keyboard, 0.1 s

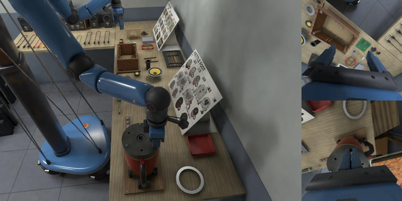R 20 609 392, 0 100 0, -2 0 -100, 8. L -230 570 1340, 0 100 0, -52 0 85, 94. Base. Camera 841, 0 70 71, 100 0 0

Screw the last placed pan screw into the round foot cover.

R> z15
